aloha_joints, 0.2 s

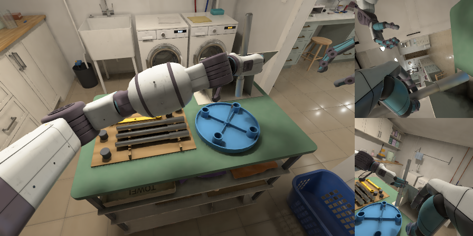R joints 68 75 -28 97 115 -61 -24, 698 -433 352, 11 38 -92, 75 57 33, 41, tips 21 27 153, 30 88 155, 6 89 154. L joints 87 20 -67 103 11 -42 -18, 829 -189 315, 95 -6 -29, 1 99 -17, 17, tips 21 -40 153, 30 -78 154, 6 -78 154. Torso joints 475. Base. Head 6 46. Camera 199 9 618, 69 7 -72, 10 -99 0
[1.518, 0.346, -1.176, 1.796, 0.190, -0.735, -0.316, 0.15, 0.021, -0.040, 0.153, 0.030, -0.078, 0.154, 0.006, -0.078, 0.154, 1.181, 1.304, -0.483, 1.688, 2.006, -1.068, -0.418, 0.34, 0.021, 0.027, 0.153, 0.030, 0.088, 0.155, 0.006, 0.089, 0.154, 0.475, 0.000, 0.000, 0.000, 0.101, 0.799]

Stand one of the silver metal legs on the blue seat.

[1.571, 0.326, -1.290, 1.664, 0.257, -0.560, -0.440, 0.02, 0.023, -0.061, 0.145, 0.030, -0.063, 0.149, 0.006, -0.070, 0.151, 1.180, 1.306, -0.482, 1.690, 2.007, -1.066, -0.417, 0.34, 0.022, 0.027, 0.153, 0.030, 0.088, 0.154, 0.006, 0.088, 0.154, 0.475, 0.000, 0.000, 0.000, 0.100, 0.798]
